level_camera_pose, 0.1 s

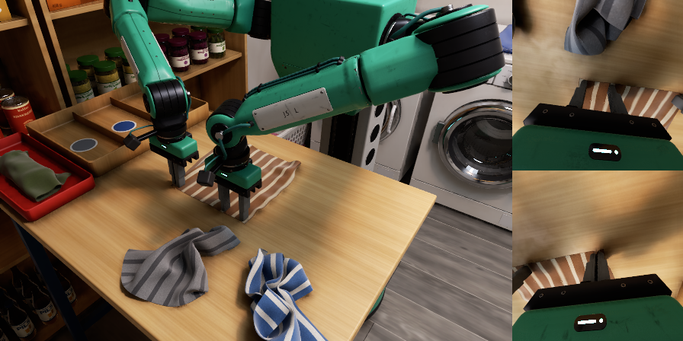R -187 537 715, 0 100 0, -79 -1 62, 3. L -50 537 610, 0 100 0, -79 0 61, 40. Base. Camera 551, 0 58 81, 100 1 0
R453634429500600500421499562003 L487634402500600500421500561040 B500500500

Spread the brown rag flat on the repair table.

R453635429500600501421499562005 L489634403500600500421500561041
